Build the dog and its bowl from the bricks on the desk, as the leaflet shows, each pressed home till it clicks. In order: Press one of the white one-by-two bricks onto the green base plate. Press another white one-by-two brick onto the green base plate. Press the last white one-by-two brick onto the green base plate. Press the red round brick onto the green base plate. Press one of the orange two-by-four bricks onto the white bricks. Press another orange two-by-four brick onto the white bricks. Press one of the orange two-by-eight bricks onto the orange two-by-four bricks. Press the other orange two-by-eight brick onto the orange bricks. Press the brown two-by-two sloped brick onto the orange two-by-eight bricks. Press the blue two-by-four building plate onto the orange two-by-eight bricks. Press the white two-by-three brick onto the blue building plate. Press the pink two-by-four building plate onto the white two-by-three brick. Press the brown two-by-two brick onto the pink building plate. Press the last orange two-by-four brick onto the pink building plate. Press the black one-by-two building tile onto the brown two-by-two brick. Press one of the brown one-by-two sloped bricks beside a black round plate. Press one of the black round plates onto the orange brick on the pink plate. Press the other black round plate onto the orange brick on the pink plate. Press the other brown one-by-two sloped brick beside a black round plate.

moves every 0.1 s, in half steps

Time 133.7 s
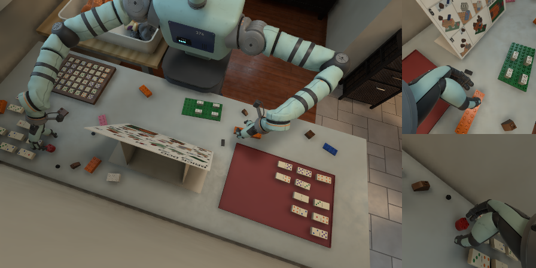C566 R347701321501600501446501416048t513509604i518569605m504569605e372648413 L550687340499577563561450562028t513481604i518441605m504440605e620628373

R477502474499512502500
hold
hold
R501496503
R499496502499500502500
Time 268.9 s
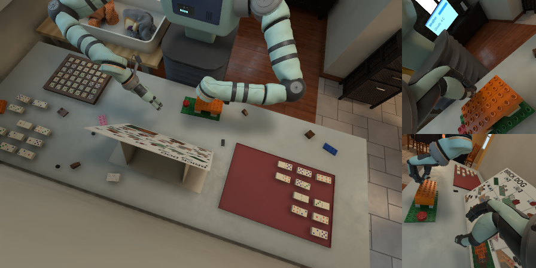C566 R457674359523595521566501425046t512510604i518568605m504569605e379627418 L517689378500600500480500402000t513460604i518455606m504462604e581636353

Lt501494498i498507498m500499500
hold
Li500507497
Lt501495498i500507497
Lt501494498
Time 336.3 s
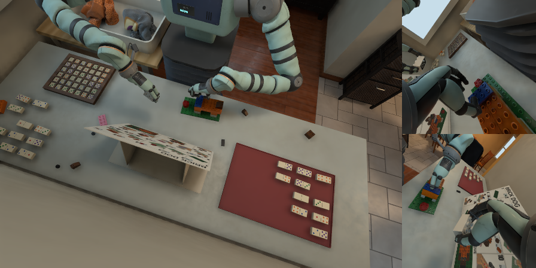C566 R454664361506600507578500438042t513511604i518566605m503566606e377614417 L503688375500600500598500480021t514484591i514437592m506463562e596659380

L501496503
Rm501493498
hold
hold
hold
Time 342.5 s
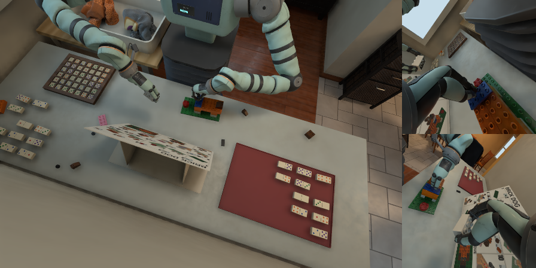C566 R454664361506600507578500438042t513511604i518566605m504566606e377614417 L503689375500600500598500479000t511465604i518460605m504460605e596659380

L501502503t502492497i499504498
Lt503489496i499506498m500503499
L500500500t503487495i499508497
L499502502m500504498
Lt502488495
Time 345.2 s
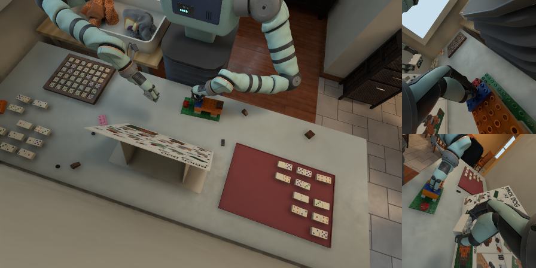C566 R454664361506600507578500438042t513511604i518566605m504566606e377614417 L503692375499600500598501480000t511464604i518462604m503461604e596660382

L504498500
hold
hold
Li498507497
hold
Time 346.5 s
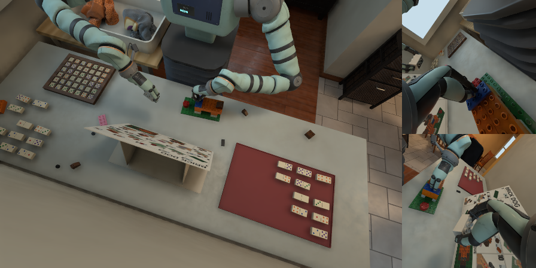C566 R454664361506600507578500438042t513511604i518566605m504566606e377614417 L503691375499600500598501479000t511463603i518460605m503460605e596660382

L504490502
L506490501
L509492500
L511496501
L513498501
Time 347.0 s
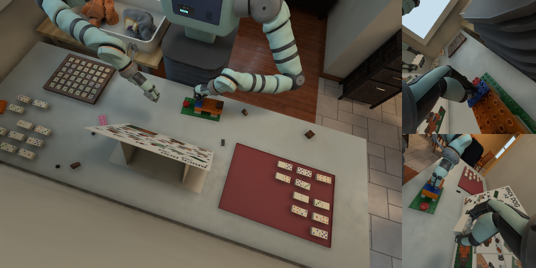C566 R454664361506600507578500438042t513511604i518566605m504566606e377614417 L505690375499600500598501480000t511463603i518460605m503460605e598658381

L511500501
hold
L502502501
L499502502
L499502502
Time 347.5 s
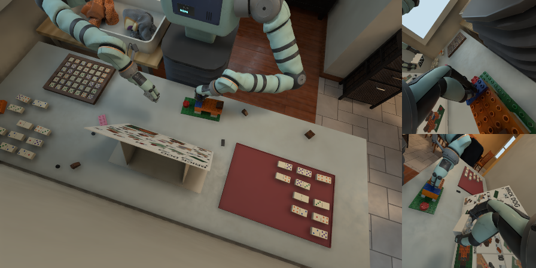C566 R454664361506600507578500438042t513511604i518566605m504566606e377614417 L506691375499600500598501479000t511463603i518460605m503460605e599658382

hold
L501502503
L501504503
L502504501501500498500
L502506501
L502508501
Rm500493498
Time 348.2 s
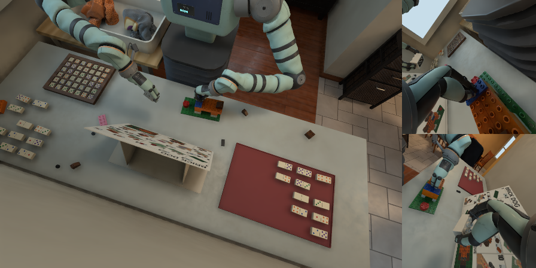C566 R454664361506600507578500438042t513511604i518566605m504566606e377614417 L506691375499600500598501479000t511463603i518461604m503461604e599658382

L504510502
L504512502
hold
L502510501
L502512501
L502514501
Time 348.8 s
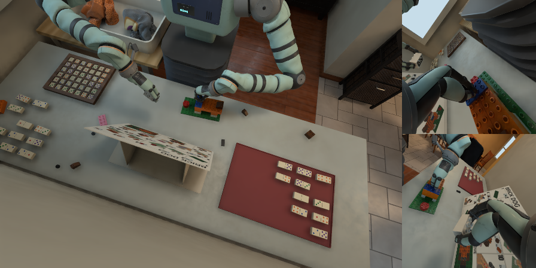C566 R454664361506600507578500438042t513511604i518565605m504566605e377614417 L506692375499600500598501479000t511463604i518462604m503461604e599658382

hold
L504516502
hold
L504518502
L504520500
hold
L504522500t503494498m500502500
L504524500t503495499i499503499m500501501
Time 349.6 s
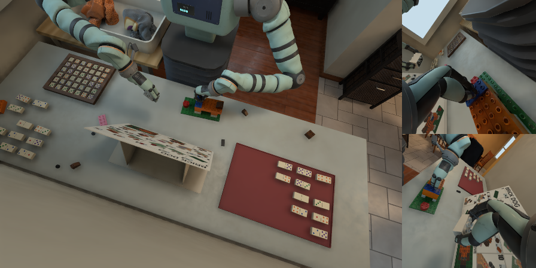C566 R454664361506600507578500438042t513511604i518565605m504566605e377614417 L506692375499600500598501480000t511465604i518463603m503462603e599658383

L503498499500500500500t503494498i499501500m500499501
Lt503491497
Lt502493498i500501500
L503500503t503491497i500504498m500501499
Lt503490496i499505498
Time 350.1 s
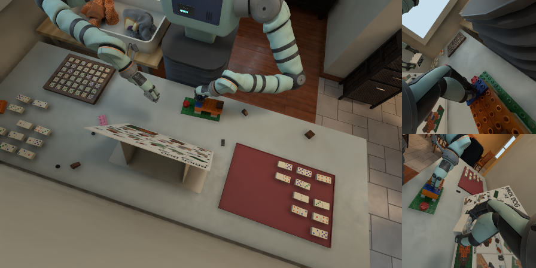C566 R454664361506600507578500438042t513511604i518565605m504566605e377614417 L506692375499600500598501479000t511465604i518461604m503460604e599658382

Lt503491497
Lt503489496i499505498
L502500501t504488495i500506497m501503499
hold
L502500501499500497500
Lt503489496
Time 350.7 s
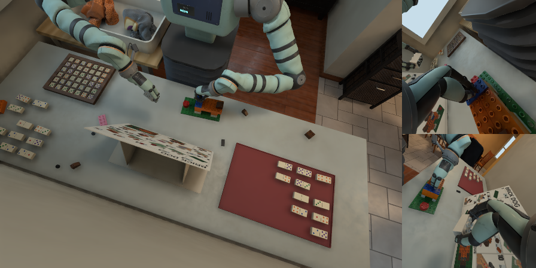C566 R454664361506600507578500437042t513511604i518565605m504566605e377614417 L506692375500600500598500480000t511463603i519461604m504460604e599658382

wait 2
L503498503
L501494503
L497494501
L495494502
L492496503
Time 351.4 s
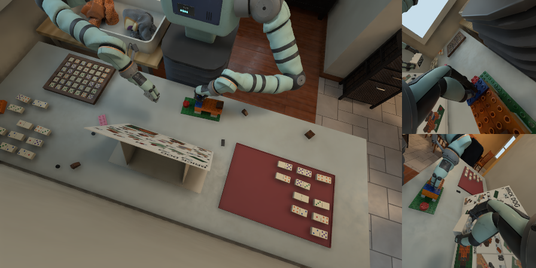C566 R454664361506600507578500438042t513511604i518565605m504566605e377614417 L506691375500600500598500480000t511463603i519460604m504459605e598658381

L492498503
L497500503
L499502502
L501502503
L501502503
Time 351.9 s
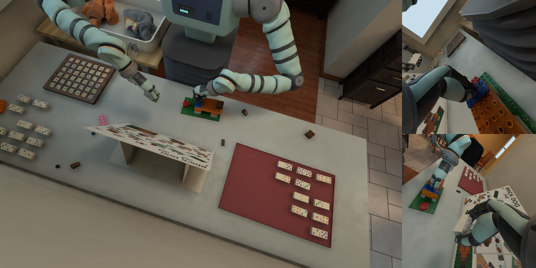C566 R454664361506600507578500438042t513511604i518565605m504566605e377614417 L505692375500600500598500479000t511463603i519460604m504459605e597658381

hold
L500502500t502492497i498505498m500503498
Lt502497499i498502499m500501499
L502504501i498506498m500503500
Li499504499m500501500
L502506501i500505498m500503500
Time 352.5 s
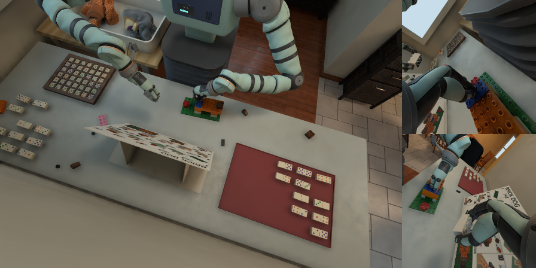C566 R454664361506600507578500438042t513511604i518565605m504566605e377614417 L505692375500600500598500479000t511463603i518460605m504460605e597659381

L502508501i499507497
L503510499
hold
L504512500
L504514500i500505498
hold
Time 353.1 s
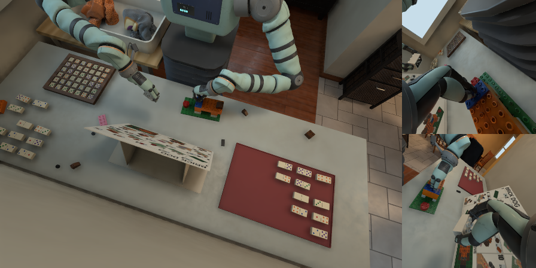C566 R454664361506600507578500438042t513511604i518565605m504566605e377614417 L504692375500600499598500479000t511464603i518462604m504462604e597659382

L504516500
L504518500
L504518500
L505520498
L505520498
L505522498
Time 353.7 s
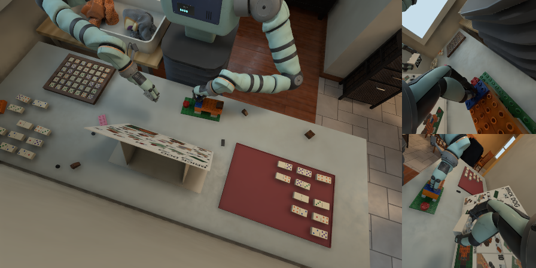C566 R454664361506600507578500438042t513511604i518565605m504566605e377614417 L504693375499600499598500479000t511464603i518463604m504463604e597659382

hold
L507524499
L507526499
L503498499500500500500
R503498499
L503502499502500501500t502497499i499501499m500498500
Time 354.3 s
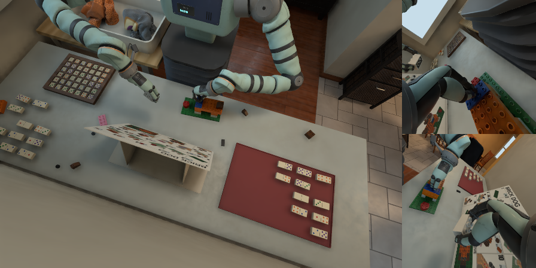C566 R454664361506600507578500438042t513511604i518565605m504566605e377614417 L504692375499600499598501479000t511464604i518462604m504462604e597659381

L504502502t502497499i499499500
hold
Lt502496499i499501499
Lt503495499i499505498m500502500
L504502502
Li500502499m501500500
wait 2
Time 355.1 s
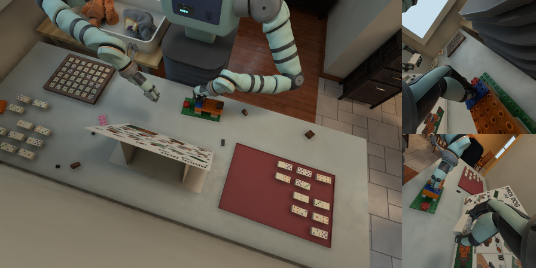C566 R454664361506600507578500438042t513511604i518565605m504566605e377614417 L504692375499600499598501479000t511463604i518461604m504460604e598658382

L502494501t502497499i500501500
L502486501t502496499i499505498m500503500
L501476503i499502499m499501499
L499474502t502494498i499503499m499502499
L499482502t503493497i500504498
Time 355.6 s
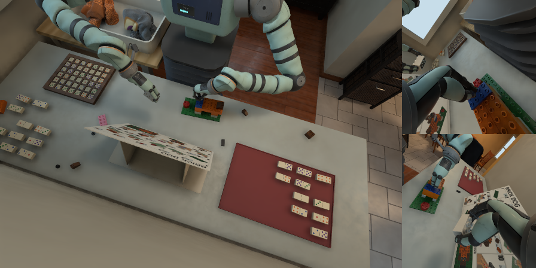C566 R454664361506600507578500438042t513511604i518565605m504566605e377614417 L505688375499600499598500479000t511464604i517459605m503459605e598657379

Lt503491496i500506497m500503498
Lt503490496i499507497m501503498
Lt503490496i499507497
L501496503
L501486503t503497498i499501499m500498499
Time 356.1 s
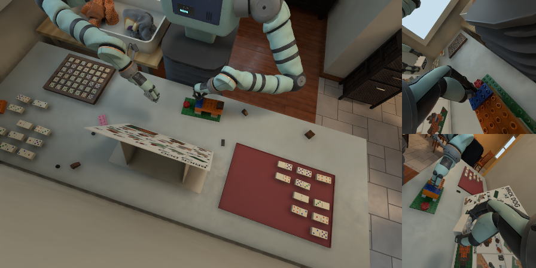C566 R454664361506600507578500438042t513511604i518565605m504566605e377614417 L505688375499600500598501479000t511462603i518460605m504459605e598656379

L502474501501500498500t502510501i499489501m500489501
L506460496503496497500t502519501i500482501m500482501
L512454492505492498500t502518502m500486501
L523470484509484495500t500512501i500488500m500490500e518474490
L534488474512476492500
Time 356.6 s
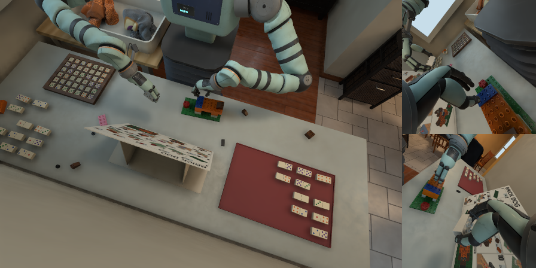C566 R454664361506600507578500438042t513511604i518565605m504566605e377614417 L507679373501600502599499484023t513479604i518443606m504442605e600650374

R511500505497498501500 L537498471515474491500m500498500
R520504509492494503500 L537498471516474490500i500499500
R537510515487490505500 L540498470516474490500
R553514520481486507500 L540498470516474490500
R564516525479482508500 L540498470516472490500
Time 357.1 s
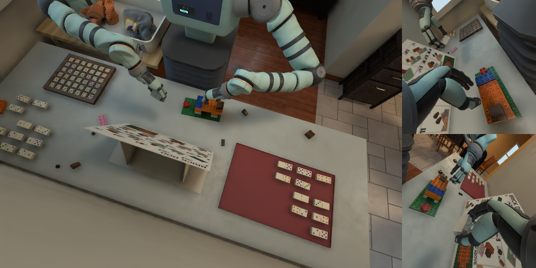C566 R462667363502600498582497444042t513511604i518565605m504566605e379618414 L518679364508598520599490510030t513482605i518439605m503439605e608641375

R569518527479482508500 L537498471515472491500e519478506
R571518528476482509500 L537498471515474491500
R572518526476482509500 L537498471516474490500
R569518527477482507500 L537498471514474489500
R568518529477480507500 L538498469513474491500
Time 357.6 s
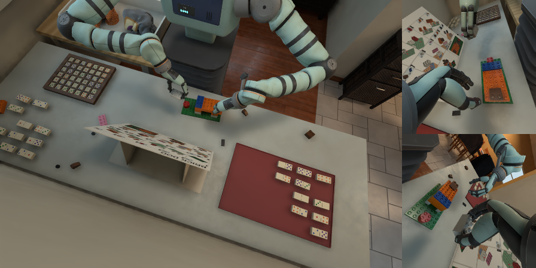C566 R481672369496597476591494460042t513511604i518565605m504566605e390630404 L529679356510593537592478533030t513482605i518439605m503439605e613634376

R569518527476480509500 L540498470515474491500
R567520526476482509500 L539498472516474490500
R565522525477482507500 L537498471514474489500
R560526523480484506500 L537498471514474489500
R541542516485488504500 L537498471516472490500
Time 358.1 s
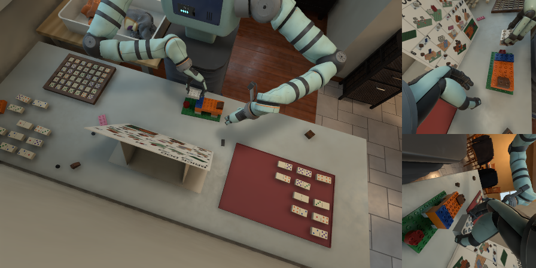C566 R500679374494589456597495477042t513511604i518565605m504566605e407643398 L540679348507585552578463550030t513482605i518439605m503439605e616627377

R518554508492494503500 L537498471515472491500e504490500
R504546506 L537498473513476491500
R498530504 L533498476511478490500
R497512503 L524496482508484493500
L515496491506490496500
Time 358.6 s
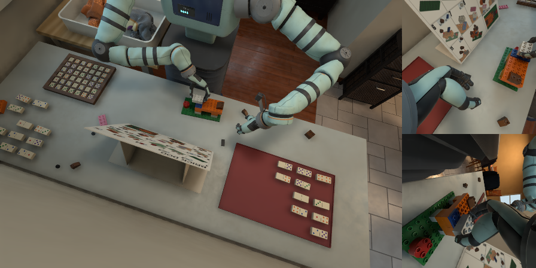C566 R502689375494588452598496480042t513511604i518565605m504566605e409650402 L549679341500578563563451560030t513482605i518439605m503439605e617623376

L506496496
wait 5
R499496502 L498496504
hold
hold
hold
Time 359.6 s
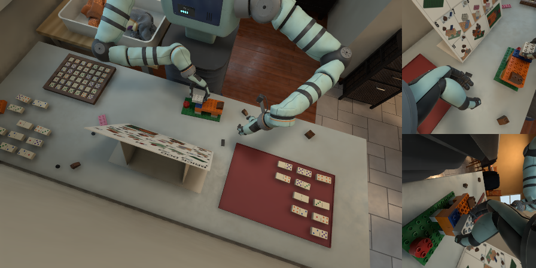C566 R502689375494588452598496480042t513511604i518565605m504566605e409650401 L550679340500577564561450561030t513482605i518439605m503439605e617623376

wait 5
R501498503t502520497i500489499
R501500503500498500500t502522496i500488498m499492498
R501502503
R501502503
R501500503
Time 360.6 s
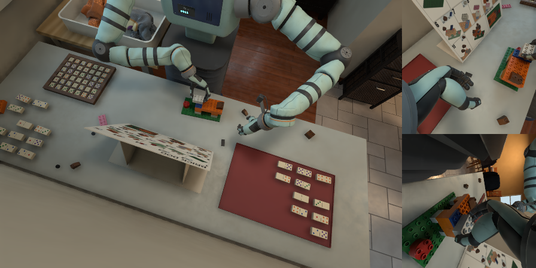C566 R503690375495588453598496481042t513511604i518565605m503566605e409650401 L550679340500577564561450561030t513482605i518439605m503439605e617623376

hold
hold
R499496502499500497500
hold
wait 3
R499498502501498503500
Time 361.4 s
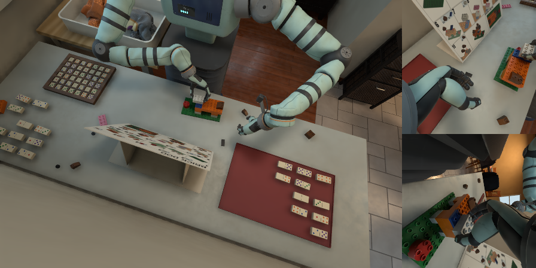C566 R503690375495588452598495481042t513511604i518565605m502566605e409651402 L550679340500577564561450561030t513482605i518439605m503439605e617623376

R497498503
R497498503502498501500t500522496
R497498501502498501500
R499498502
hold
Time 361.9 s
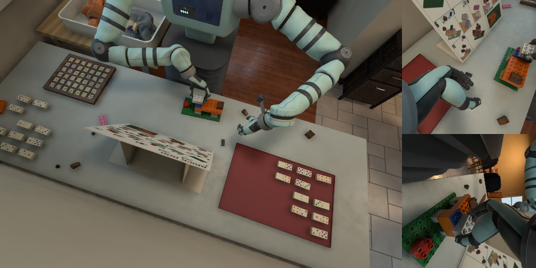C566 R503690375495588453598497483042t513511604i518565605m502566605e409649401 L550679340500577564561450561030t513482605i518439605m503439605e617623376

hold
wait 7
R498498504501502498500
R498498504499504497500
hold
R499498502500500500500
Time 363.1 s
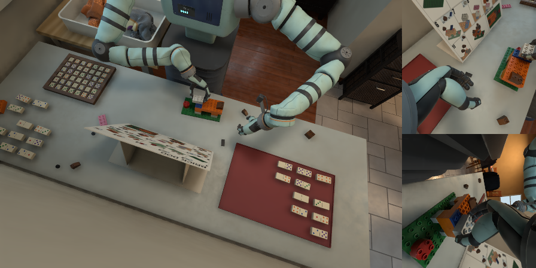C566 R503690375495588453598495481042t513511604i518565605m502566605e409650402 L550679340500577564561450561030t513482605i518439605m503439605e617623376

R499500502
hold
R498500504
R499502502
R499502502
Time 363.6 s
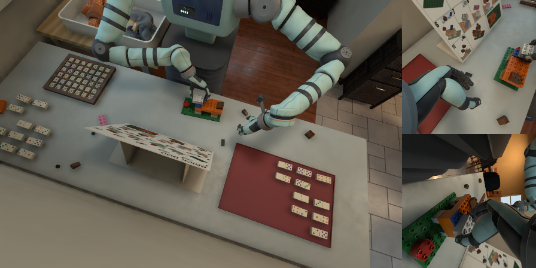C566 R503691375495588453598496481042t512511604i518565605m502566605e409650402 L550679340500577564561450561030t513482605i518439605m503439605e617623376

R499502502
R499504502
hold
R499506502
hold
R497506501
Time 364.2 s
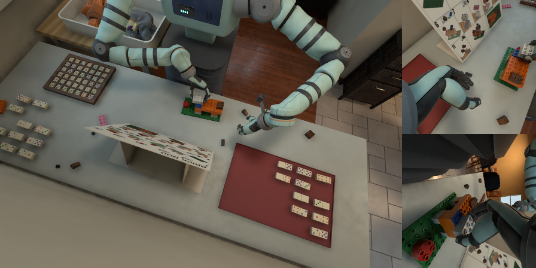C566 R503691376495588453598495481042t511511604i517565605m502566605e409651402 L550679340500577564561450561030t513482605i518439605m503439605e617623376

R497508501
hold
R499508502
Rm502492499
R497508501
hold
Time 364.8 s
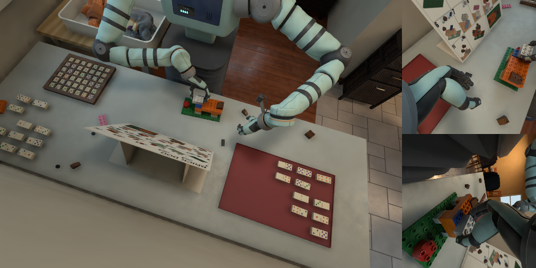C566 R503692376495588453598495481042t511511604i517565605m503566605e409651402 L550679340500577564561450561030t513482605i518439605m503439605e617623376

R499510502
Rt504521496i500487498
hold
hold
hold
Rt506522496
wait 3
R498502499t504513498i500492499m500495499
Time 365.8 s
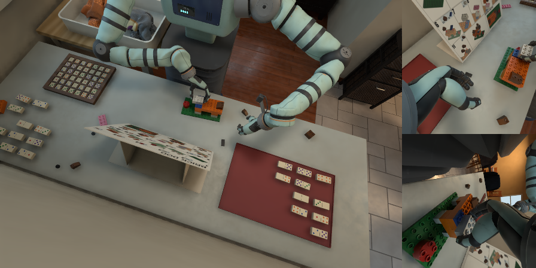C566 R503692376495588453598496481042t510511604i517565605m503566605e409652403 L550679340500577564561450561030t513482605i518439605m503439605e617623376

R498496499t501502500i500499500m500499500
Rt500499500i500501500m500501500
R499496502t499499500i500501500m500502500
Rt499499500i500502500m500502500
R499496502t500498500i500503500m500503500
Rt500494500i500507500m500507500
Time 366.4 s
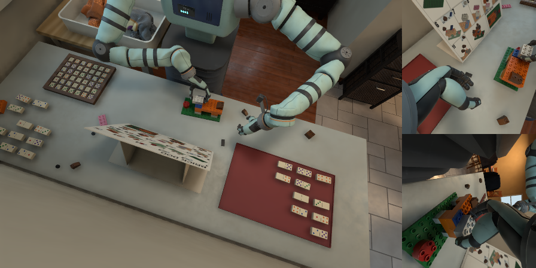C566 R503692375495588453598496481049t510507604i517569605m503570606e409651402 L550678340500577564561450561030t513482605i518439605m503439605e617623376

R499496502t501495500
Rt502497500
hold
R499496502
R499486502
R498474504
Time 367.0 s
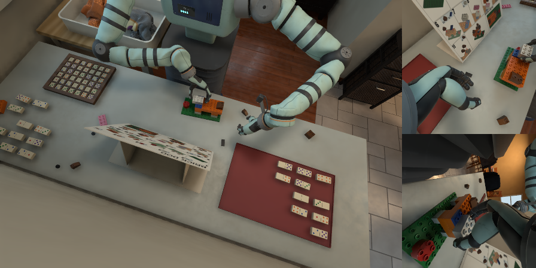C566 R503691375495588453598496481058t512504604i517574605m503575606e409650402 L550679340500577564561450561030t513482605i518439605m503439605e617623376

R495458502501502498500
R487448500503506499500
R470464497506514496500e478476501
R454486494511522494500
R448496494514526493500
